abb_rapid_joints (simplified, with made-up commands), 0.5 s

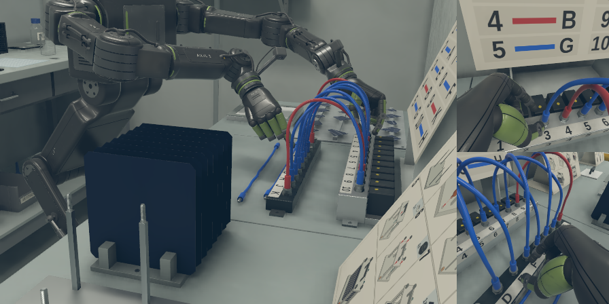R joints 81 24 -93 95 30 -88 140, 609 -87 73, 47 26 -84, 58 -81 7, 9, tips 15 30 124, 16 64 125, 6 45 66, -10 41 60, -22 40 54. L joints 84 21 -95 59 60 -34 91, 733 64 89, 24 -58 -78, -93 -38 -1, 8, tips 15 -30 124, 15 -64 126, 7 -43 67, -10 -41 61, -21 -40 55. Torso joints 371. Base. Camera 1102 -1060 391, -53 79 -31, 83 56 2
T_ROB_R: MoveAbsJ [80.5,24.1,-93.3,95.1,29.6,-88.1,139.9], v10, fine, tool0;
T_ROB_R: g_MoveTo 9.3;
T_ROB_R: Set_thumb [14.9,30.4,124.3];
T_ROB_R: Set_index [15.5,64.4,125.3];
T_ROB_R: Set_middle [6.4,44.9,66.2];
T_ROB_R: Set_ring [-9.7,41.1,60.1];
T_ROB_R: Set_little [-21.9,40.2,54.1];
T_ROB_L: MoveAbsJ [84.4,20.8,-95.3,58.9,59.7,-34.5,91.3], v10, fine, tool0;
T_ROB_L: g_MoveTo 8.5;
T_ROB_L: Set_thumb [14.6,-30.1,124.0];
T_ROB_L: Set_index [15.3,-63.8,126.0];
T_ROB_L: Set_middle [6.5,-43.3,67.3];
T_ROB_L: Set_ring [-9.7,-41.2,60.5];
T_ROB_L: Set_little [-21.5,-39.9,54.9];
Set_torso [371.5];
Set_base [0.0,0.0,0.0];

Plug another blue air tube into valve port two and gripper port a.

T_ROB_R: MoveAbsJ [92.2,28.8,-99.1,101.9,38.6,-92.0,112.0], v150, fine, tool0;
T_ROB_R: g_MoveTo 8.7;
T_ROB_R: Set_thumb [14.6,29.4,124.4];
T_ROB_R: Set_index [15.6,64.0,125.2];
T_ROB_R: Set_middle [6.5,43.3,73.8];
T_ROB_R: Set_ring [-9.7,40.3,64.8];
T_ROB_R: Set_little [-21.4,39.4,57.7];
T_ROB_L: MoveAbsJ [95.4,27.1,-99.5,71.4,65.2,-50.7,85.6], v200, fine, tool0;
T_ROB_L: Set_thumb [14.7,-29.6,124.0];
T_ROB_L: Set_index [15.4,-63.3,125.0];
T_ROB_L: Set_middle [6.6,-43.4,71.8];
T_ROB_L: Set_ring [-9.6,-40.4,64.7];
T_ROB_L: Set_little [-21.8,-39.6,58.1];
